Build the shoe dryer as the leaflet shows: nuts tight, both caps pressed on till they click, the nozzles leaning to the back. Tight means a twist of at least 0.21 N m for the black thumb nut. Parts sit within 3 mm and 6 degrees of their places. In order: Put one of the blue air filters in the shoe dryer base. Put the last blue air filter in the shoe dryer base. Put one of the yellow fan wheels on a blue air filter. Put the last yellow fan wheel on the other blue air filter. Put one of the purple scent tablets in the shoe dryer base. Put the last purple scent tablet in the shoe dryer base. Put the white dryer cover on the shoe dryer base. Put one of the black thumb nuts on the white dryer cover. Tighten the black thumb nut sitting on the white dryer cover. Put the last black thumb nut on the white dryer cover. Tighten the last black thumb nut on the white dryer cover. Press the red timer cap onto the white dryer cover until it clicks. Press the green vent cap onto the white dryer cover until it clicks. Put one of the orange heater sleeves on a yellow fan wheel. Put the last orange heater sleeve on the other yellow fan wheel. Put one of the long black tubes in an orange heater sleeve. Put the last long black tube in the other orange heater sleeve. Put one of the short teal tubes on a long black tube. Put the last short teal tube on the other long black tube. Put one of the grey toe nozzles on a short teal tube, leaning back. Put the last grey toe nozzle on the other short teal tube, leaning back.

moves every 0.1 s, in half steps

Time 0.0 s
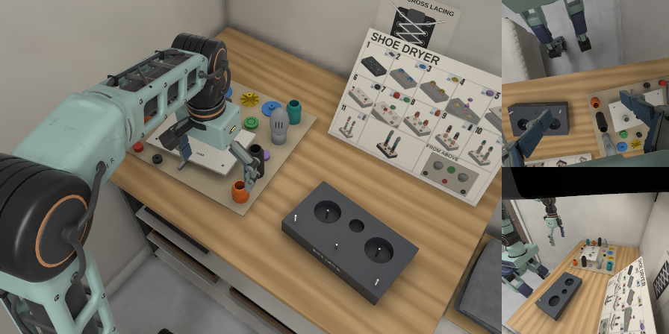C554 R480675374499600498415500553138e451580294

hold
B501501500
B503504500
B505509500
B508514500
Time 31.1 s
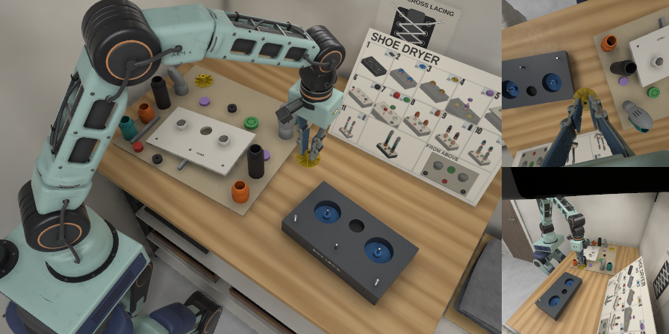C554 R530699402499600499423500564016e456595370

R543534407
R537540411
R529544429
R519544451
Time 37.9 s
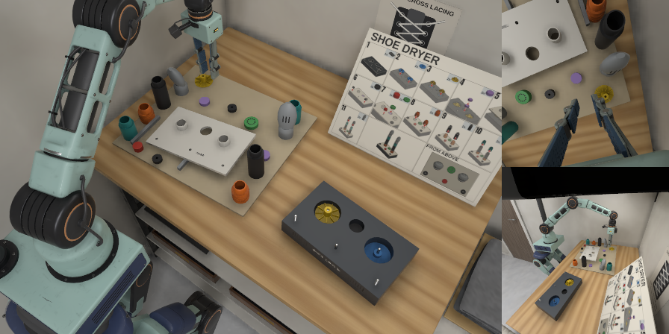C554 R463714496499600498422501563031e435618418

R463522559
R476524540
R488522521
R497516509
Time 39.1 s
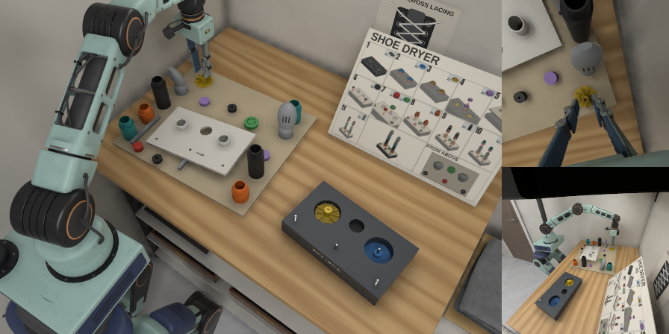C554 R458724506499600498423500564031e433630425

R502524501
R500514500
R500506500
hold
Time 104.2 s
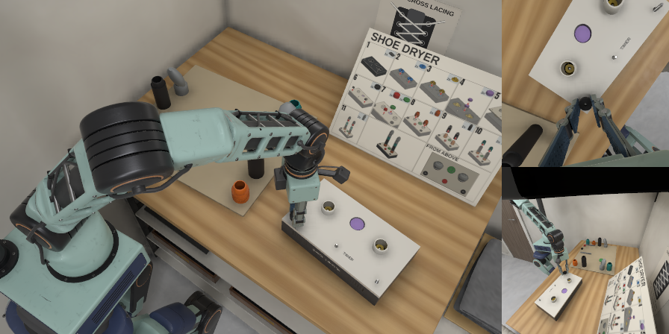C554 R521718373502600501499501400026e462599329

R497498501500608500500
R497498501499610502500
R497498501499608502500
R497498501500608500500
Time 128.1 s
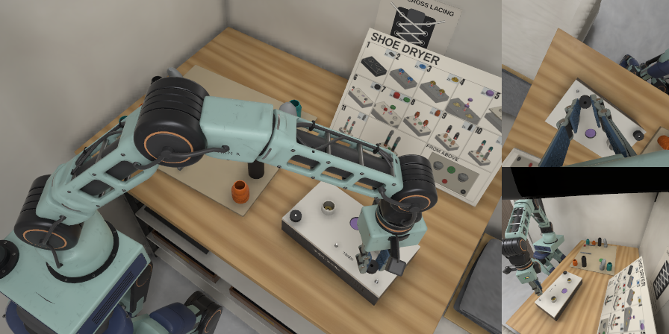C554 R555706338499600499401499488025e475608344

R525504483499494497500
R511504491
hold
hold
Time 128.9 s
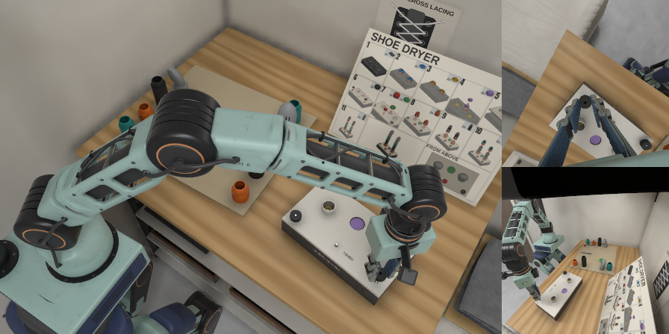C554 R560709335501600498401500484025e477611343

R500524500
R500520500
R501518503
hold
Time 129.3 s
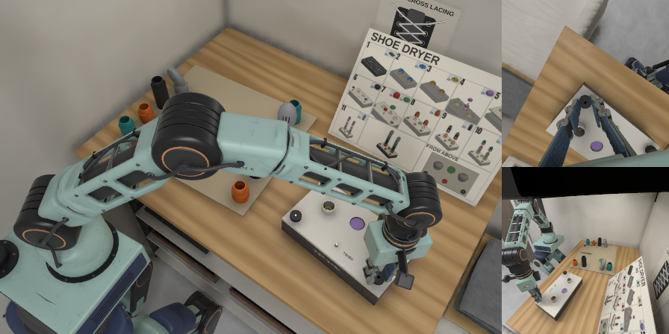C554 R560715335501600498401500484025e479613343

hold
R500500500
hold
hold
R499508502
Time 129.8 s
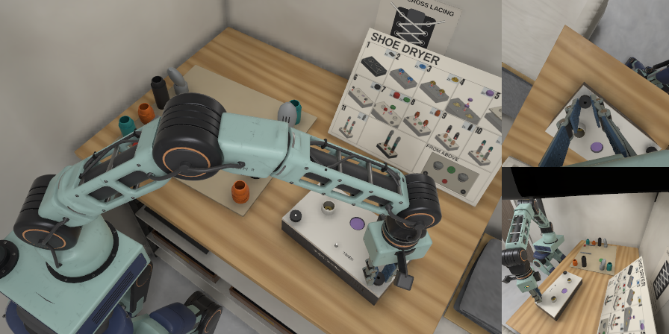C554 R560715335501600498401500484025e479613343

R499512502
R499510502502510501500
R501506503502528501500
R501504503500560500500
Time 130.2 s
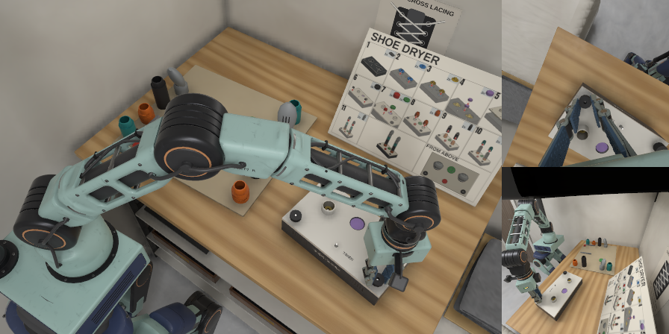C554 R560716335500600498400500500025e479614343

R501504503500592500500
R502504501502604501500
R502504501502606501500
R502504501500610500500
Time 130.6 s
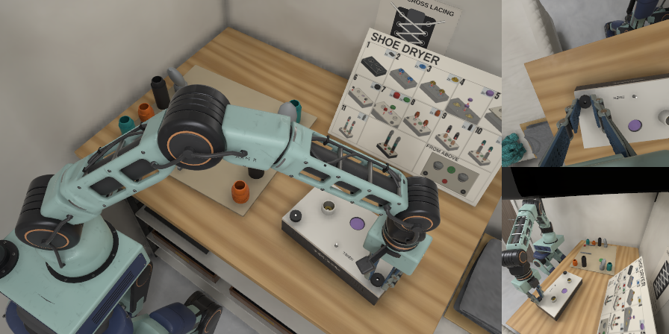C554 R560717335499600498422500563025e480614348

R501502503500610500500
R502504501502608501500
R502504501502610501500
R502504501500608500500
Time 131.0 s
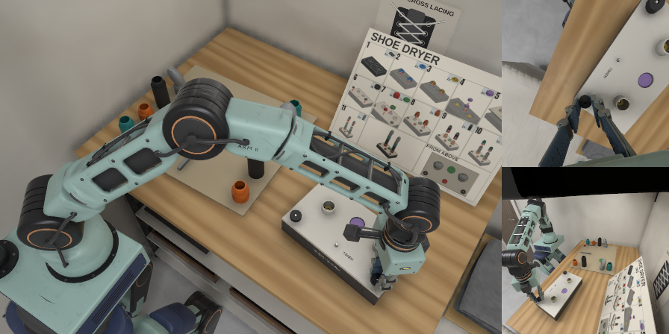C554 R561717335498600500503500600025e481616353

R500504500500608500500
R499504502500610500500
R499504502500608500500
R499504502500608500500
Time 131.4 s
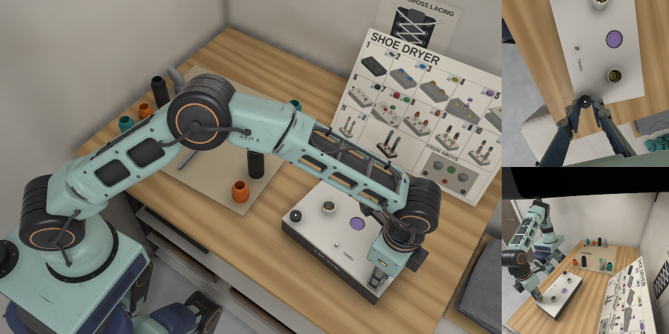C554 R561717334499600501575500566025e482618359

R499504502500608500500
R499504502501610498500
R499504504501610498500
R501504504500610500500
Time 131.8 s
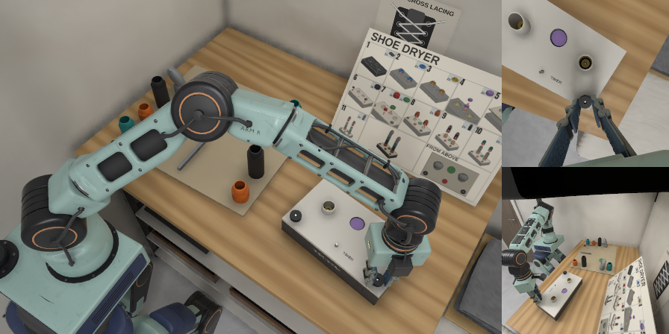C554 R561717334500600502600500499025e482620364

R501504504500608500500
R501504504500608500500
R501504504500610500500
R501504504501610498500
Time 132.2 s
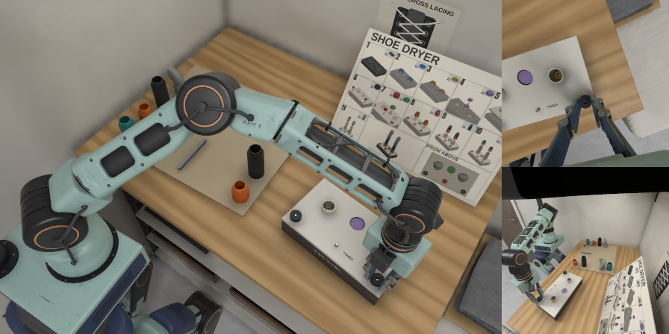C554 R560717334501600501568500426025e483623369

R502502505501608498500
R502502505500610500500
R502502505500602500500
R502502505500574500500
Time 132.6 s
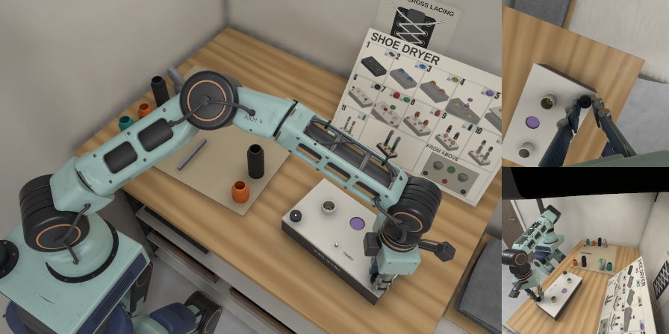C554 R560717334502600500494500400025e484626373

R501502503500542500515
R501502503500518500511
hold
hold
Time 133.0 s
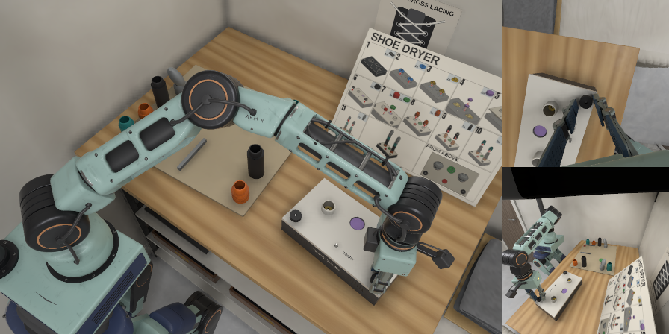C554 R560717335502600500475500403036e484627374

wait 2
R502502501
R503504499500498500500
R503502499500488500500
R501500498500470500500e500500500
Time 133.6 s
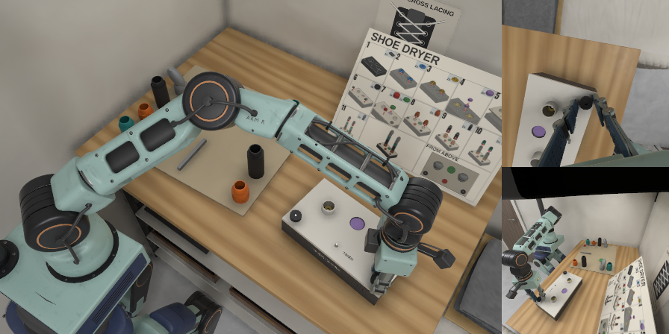C554 R560717334502600500477500403036e484628374

R500500500500436500500
R500500500500406500500
R501498498500394500500
R500500500500392500500
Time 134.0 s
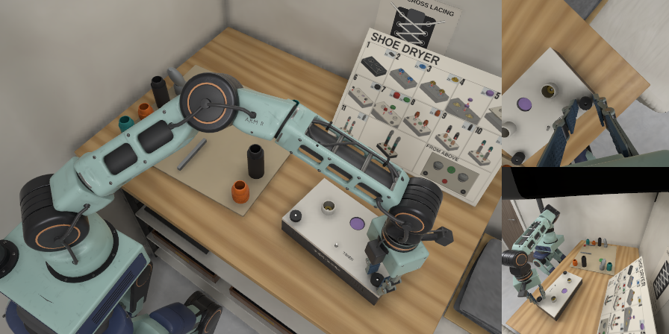C554 R560717334502600501531500405036e484625371

R500500500500392500500
R498500499500390500500
R500500500500390500500
R500500500500390500500
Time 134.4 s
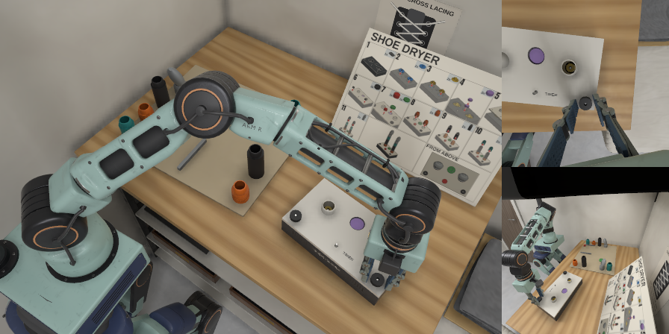C554 R561717334501600502591500459036e482621366

R500498500500392500500
R500498500500392500500e496488480
R500500500500392500500
R500502500500390500500
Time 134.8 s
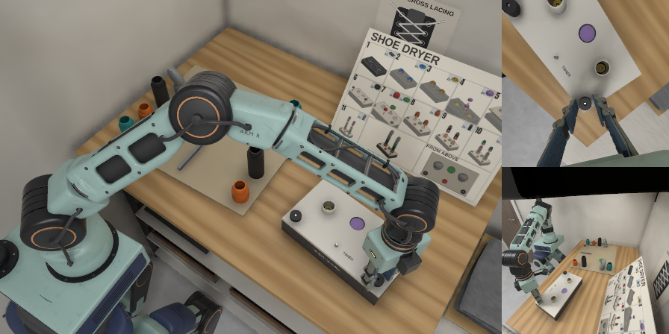C554 R561717335499600501592500540036e481618361

R498500499500392500500
R500500500500392500500
R502500501500392500500
R502500501500390500500
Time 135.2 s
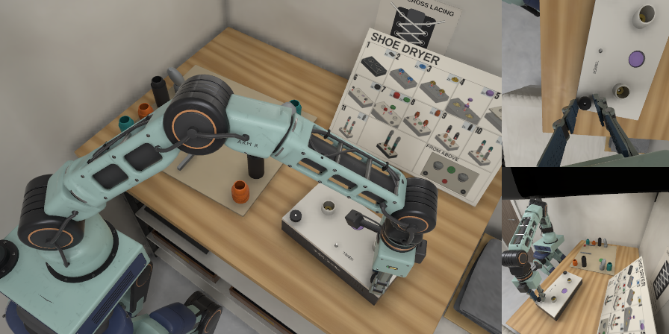C554 R561717335499600500522500598036e481616355

R500500500500392500500
R500500500500390500500
R500500500500390500500
R500500500500390500500
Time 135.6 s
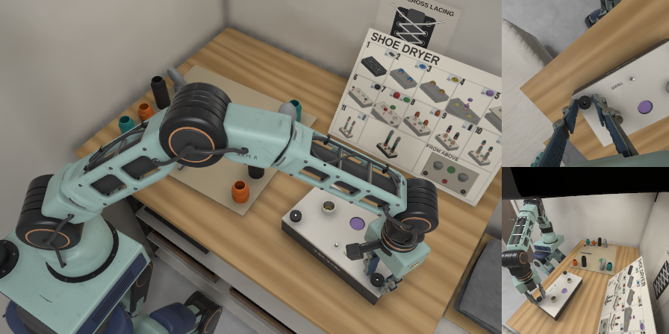C554 R560717335499600499443500582036e480614349

R500500500500392500500
R500500500500394500500
R500500500500390500500
R500500500500392500500
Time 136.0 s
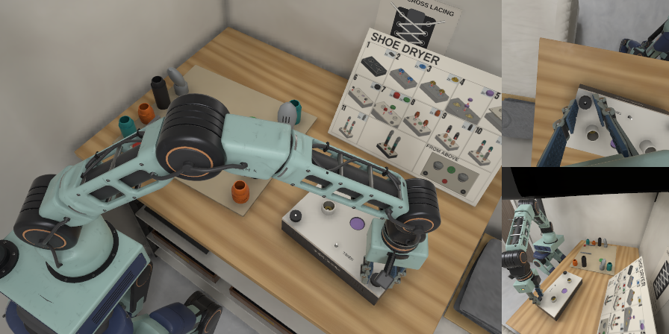C554 R560717335500600498401500512036e480614342

R500500500500392500500
R500500500500392500500
R500500500500390500500
R500500500500390500500
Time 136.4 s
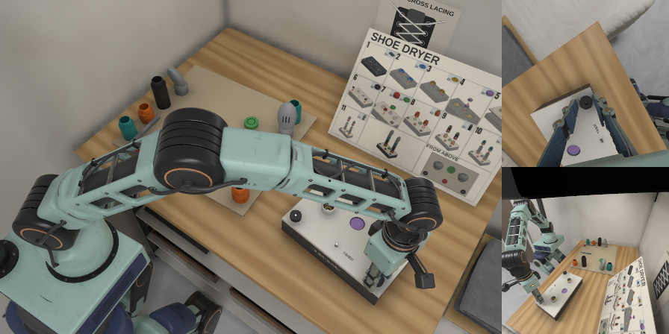C554 R560717335501600499424500435036e479614337

R500500500500392500500e498502480
R500500500500396500500
R499502502500422500500
R500500500500456500500e497506472
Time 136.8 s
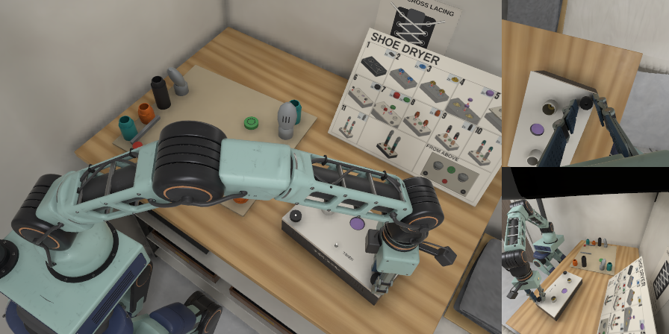C554 R560717334502600500487500401036e479615332

R500500500500480500500
hold
hold
R499500502500502500479
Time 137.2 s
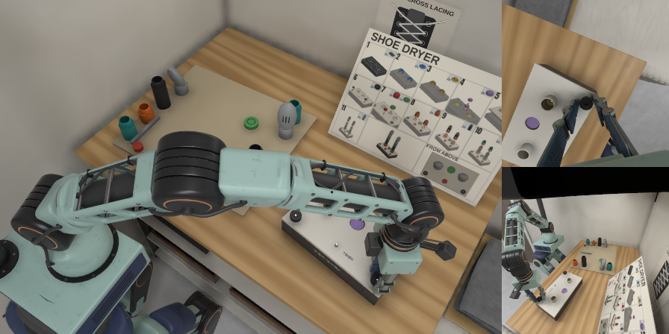C554 R560717334502600500496500400036e479616329

R500500500
hold
hold
hold
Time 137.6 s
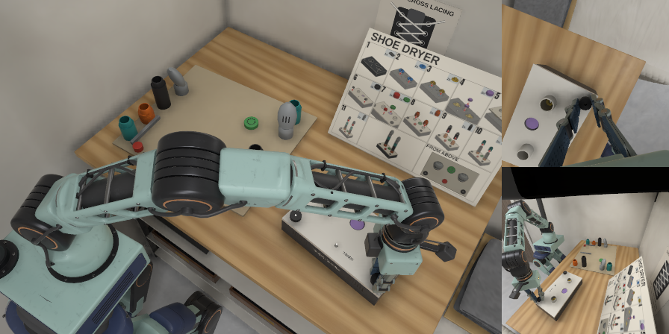C554 R560717334502600499495500400026e479616330

hold
R501498503503512499500
R501498503503530499500
R501500503500564500500
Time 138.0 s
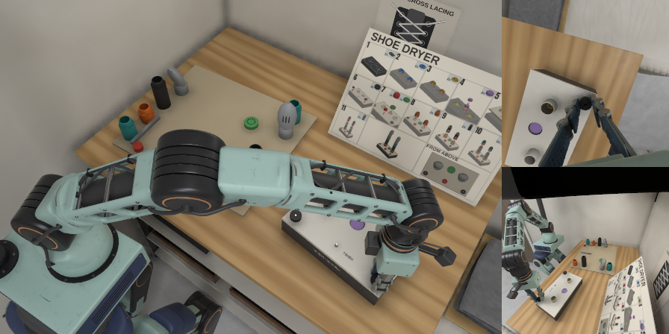C554 R560717334502600500485500401026e479615330

R501500503500596500500
R501500503500608500500
R501500504500610500500
R501498504500610500500
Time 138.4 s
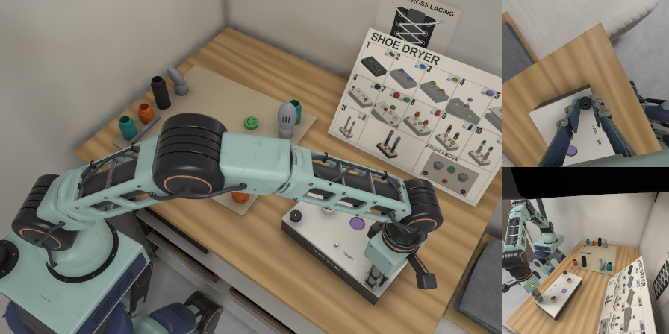C554 R560718334501600498415500448026e479615335

R501498504500610500500
R501498504500610500500
R501498504500610500500
R501498504500610500500
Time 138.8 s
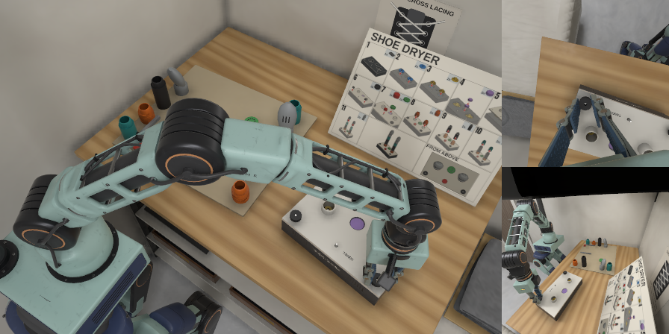C554 R560718334499600498404500529026e480614341

R502498505500610500500
R502498505500610500500
R503498503500610500500
R503498503501610498500
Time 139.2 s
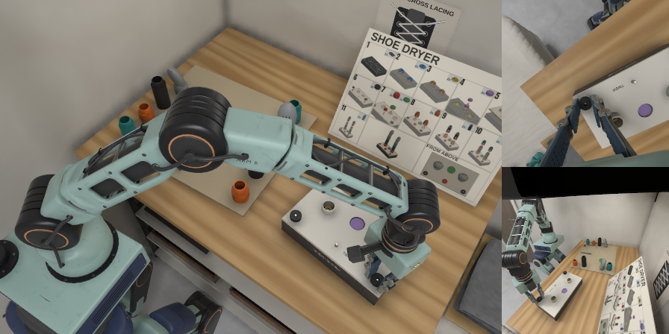C554 R560718334498600499457500590026e480615347

R503498503501610498500
R503498503500610500500
R503498503500608500500
R503498503500610500500
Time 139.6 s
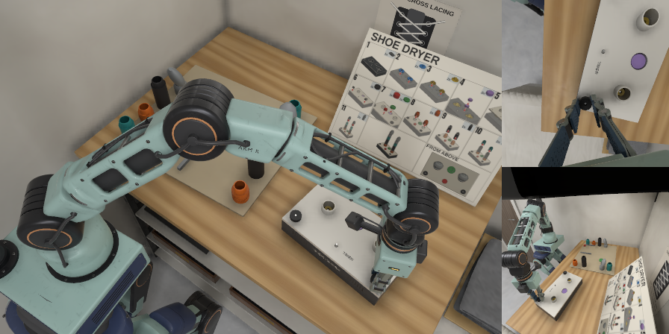C554 R560718334498600501538500593026e481616353

R503498503501610498500
R501498503501610498500
R501498503500612500500
R501498503500610500500
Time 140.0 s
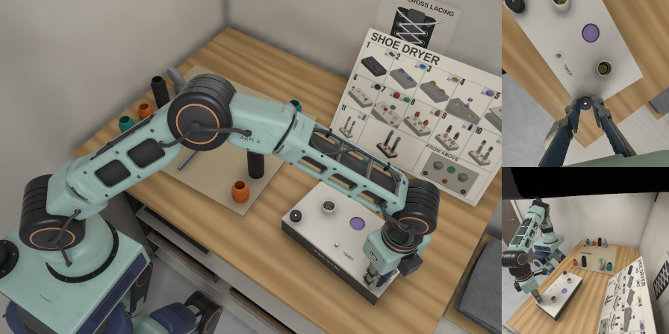C554 R560718334499600502590500544026e482617359

R501498503500610500500
R501498503500610500500
R501498503500608500500
R501498503500610500500
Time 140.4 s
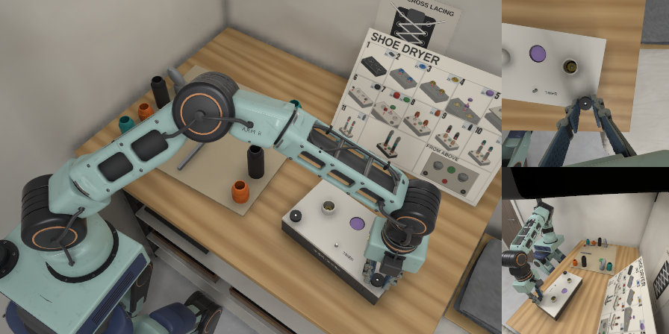C554 R561718334501600502593500462026e482620364

R501498503500608500500
R501498503500610500500
R501496503500608500500
R501496503500608500500
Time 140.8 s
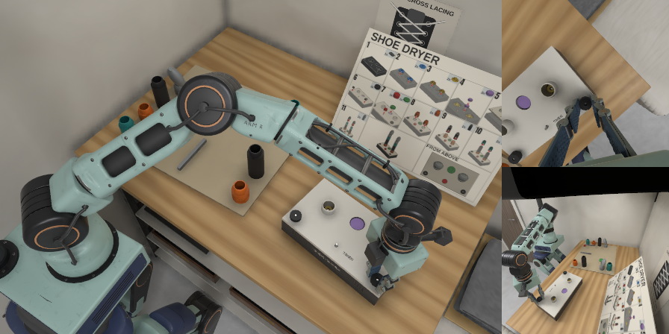C554 R560718334502600501524500403025e483623369

R501496503500602500500
R499496502500574500500
R499496502500544500514
R499496502500520500510
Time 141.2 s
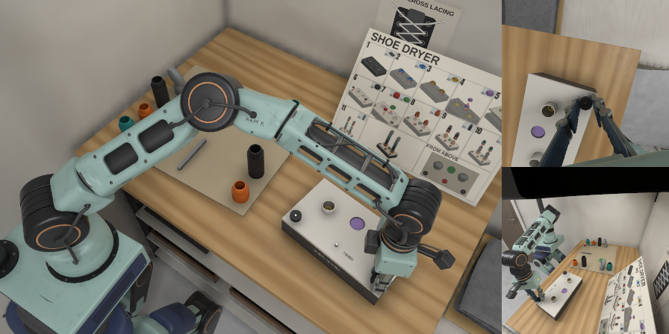C554 R560717334502600500476500403033e484626372

R499496502500506500500
hold
hold
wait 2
R500500500500486500500
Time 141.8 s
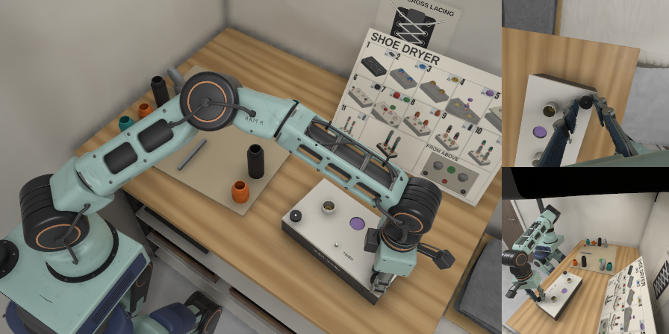C554 R560717334502600500475500403036e484626372

R500500500500468500500
R500500500500436500500
R502500501500406500500e498490487
R503500499500396500500
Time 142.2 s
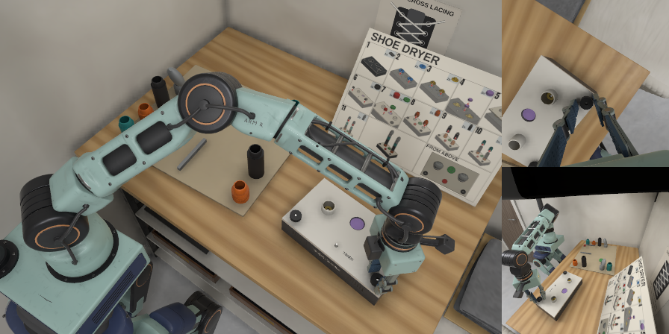C554 R560717334502600501521500402036e483624370

R500500500500394500500
R500500500500390500500
R500500500500390500500
R500500500500392500500
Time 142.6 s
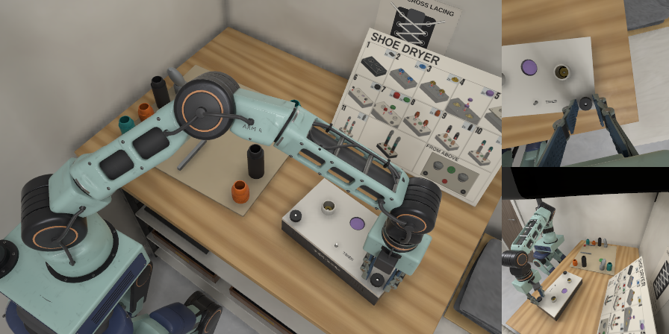C554 R561718335501600502586500450036e483621365

R501498498500392500500
R500500500500392500500
R500500500500392500500
R498500499500390500500
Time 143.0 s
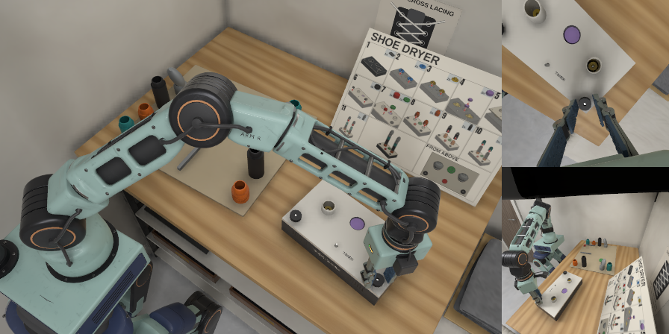C554 R561717335499600501595500530036e482618360

R500500500500390500500
R500500500500392500500
R500500500500392500500
R498500499500390500500
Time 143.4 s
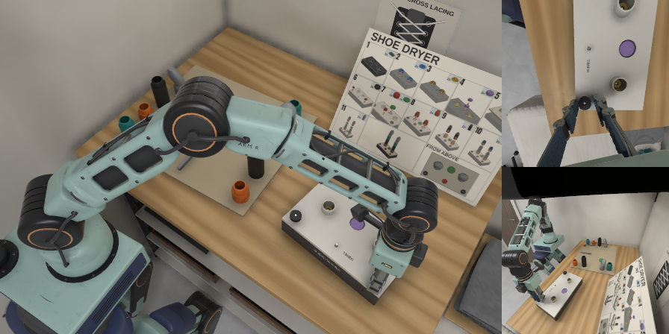C554 R561718335499600500541500591036e481615354

R500498500500392500500
R500498500500390500500
R500500500500392500500
R500502500500392500500
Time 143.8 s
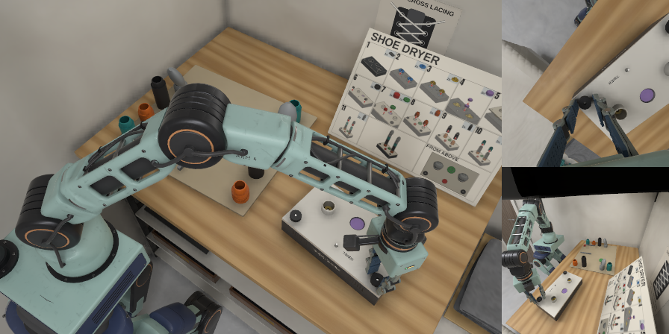C554 R560717335499600499461500592036e480614348

R500500500500392500500
R500500500500392500500
R500500500500392500500
R500500500500390500500
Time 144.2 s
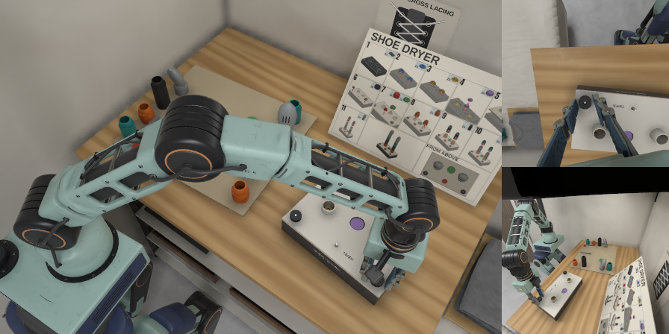C554 R560717335500600498405501532036e479614342

R500500500500392500500
R500500500500392500500
R500500500500390500500
R500500500500392500500
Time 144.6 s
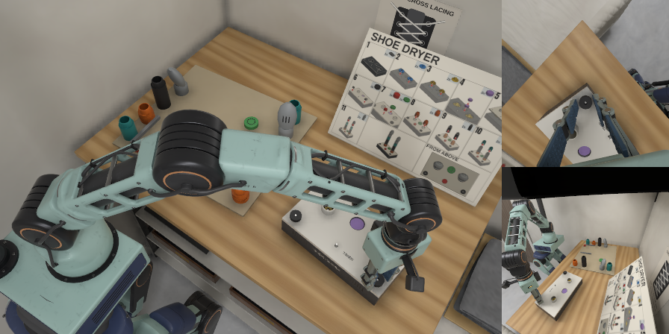C554 R560717335501600498408500461036e479614336

R500500500500392500500
R500500500500390500500
R500500500500396500500
R500500500500426500500
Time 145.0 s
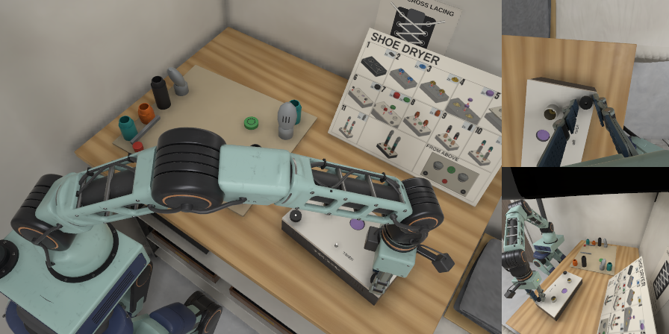C554 R560717334502600500476500403036e479616330

R500500500500458500500
R500500500500480500500
hold
hold
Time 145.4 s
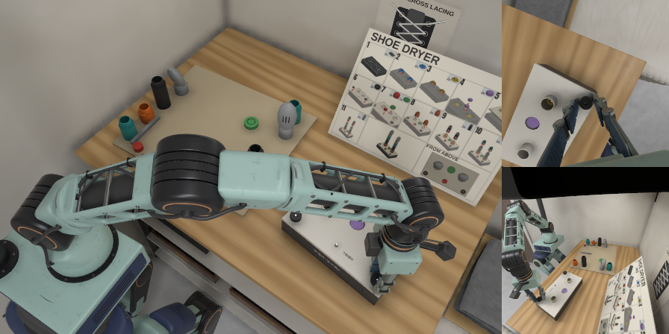C554 R560717334502600500496500400036e479616329

R500500500500500500480
hold
hold
hold
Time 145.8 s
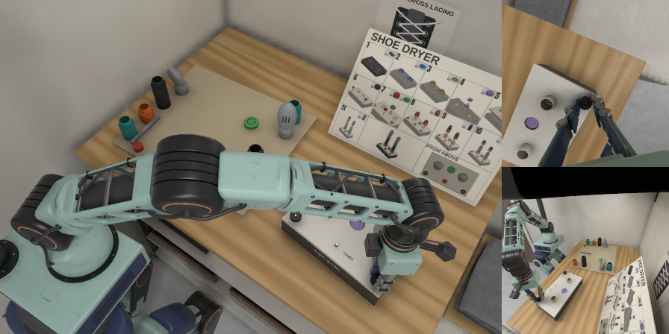C554 R560717334502600500496500400027e479616329

hold
hold
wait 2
R501500503500514500500
R501500503500532500500
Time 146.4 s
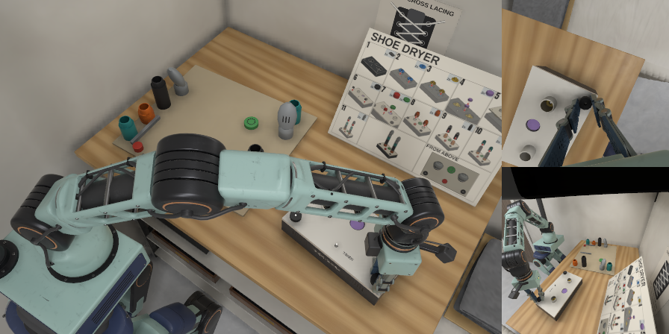C554 R560717334502600500492500400027e479616329

R501500503501564498500
R501500503501594498500
R501500503500608500500
R501500503502610501500
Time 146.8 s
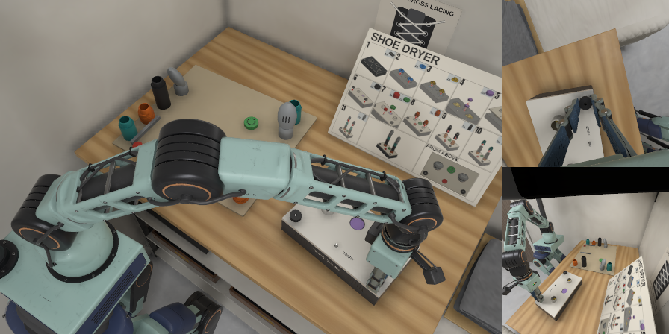C554 R560717334501600499427500431027e479615333

R501500503500612500500
R501500503500612500500
R501500503500608500500
R501500503500608500500
